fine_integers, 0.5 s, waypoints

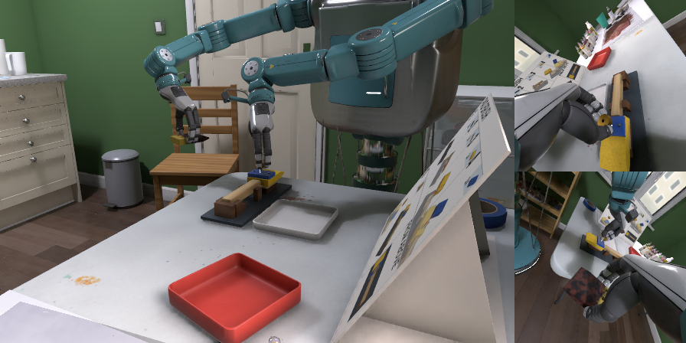R 504 -313 852, 0 0 -100, 17 98 0, 51, tips 14 12 124, 21 78 126, 4 78 125. L 494 -50 827, 2 4 -100, -64 -77 -4, 19, tips 16 -30 124, 21 -65 126, 4 -63 124. Base. Camera 1188 586 1098, -70 -65 -30, -68 73 -2
50407,-31253,85186,2755,31285,41,5066,1450,1238,12435,2075,7797,12553,367,7810,12463,49412,-5014,82666,-29109,10569,-61,1943,1559,-2976,12395,2127,-6494,12551,394,-6346,12437,0,0,0

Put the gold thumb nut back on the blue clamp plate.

50387,-31271,85173,2755,31285,41,3565,1504,3231,12138,2116,6724,12394,467,7110,12363,49342,-4905,82263,-29113,10570,-61,444,1674,-4476,11992,2056,-5361,12229,430,-6058,12332,0,0,0
